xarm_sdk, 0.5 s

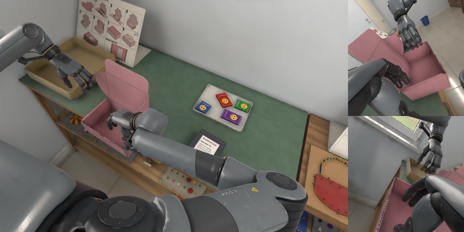R 385 31 121, -6 24 -97, 32 92 21, 47, tips 17 15 123, 26 78 124, 6 78 125, -15 79 121. L 481 275 154, -4 -12 -99, -9 99 -11, 60, tips 17 -7 124, 27 -83 125, 6 -86 125, -16 -85 121. Base. Camera 90 -269 773, 56 18 -81, 39 -92 7
right.set_servo_cartesian([385.2, 30.7, 121.4, 167.7, -7.5, 162.4])
right.set_gripper_position(414)
right.move_thumb(16.7, 15.2, 123.4)
right.move_index(26.4, 78.5, 124.5)
right.move_middle(5.6, 78.4, 124.6)
right.move_ring(-15.4, 78.6, 120.8)
left.set_servo_cartesian([481.3, 275.3, 154.4, -173.5, -2.8, -175.3])
left.set_gripper_position(535)
left.move_thumb(17.1, -7.5, 124.0)
left.move_index(26.8, -82.7, 125.1)
left.move_middle(5.6, -86.0, 124.7)
left.move_ring(-16.0, -85.3, 121.0)
base.move(0.0, 0.0, 0.0)

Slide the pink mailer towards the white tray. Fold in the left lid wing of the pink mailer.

right.set_servo_cartesian([411.0, 59.3, 72.2, 171.9, -3.3, 146.3])
right.set_gripper_position(527)
right.move_thumb(16.7, 9.8, 123.4)
right.move_index(26.8, 83.9, 124.5)
right.move_middle(5.6, 84.1, 124.6)
right.move_ring(-15.7, 84.0, 120.8)
left.set_servo_cartesian([536.5, 310.3, 154.4, -155.1, -4.0, -176.2])
left.set_gripper_position(319)
left.move_thumb(17.1, -19.9, 124.0)
left.move_index(25.4, -72.7, 125.1)
left.move_middle(5.6, -71.3, 124.8)
left.move_ring(-15.3, -72.3, 121.1)
